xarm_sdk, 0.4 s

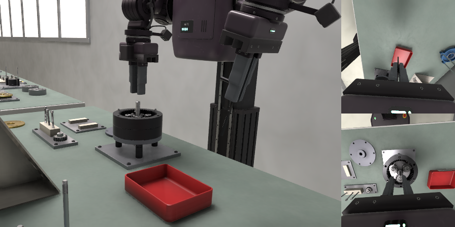R 401 69 176, 0 0 -100, -2 100 0, 22. L 460 429 222, 4 -26 -97, 99 14 0, 5. Base. Camera 855 725 293, -64 -74 -22, -76 65 4
right.set_servo_cartesian([401.3, 68.5, 176.1, 179.8, 0.1, -179.0])
right.set_gripper_position(168)
left.set_servo_cartesian([459.7, 428.5, 222.1, -179.9, 15.0, 98.3])
left.set_gripper_position(36)
base.move(0.0, 0.0, 0.0)

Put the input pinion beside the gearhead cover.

right.set_servo_cartesian([403.6, 75.0, 173.4, 179.8, 0.0, -179.5])
left.set_servo_cartesian([459.6, 427.9, 222.4, -179.9, 15.0, 98.3])
left.set_gripper_position(0)
base.move(0.0, 0.1, 0.0)
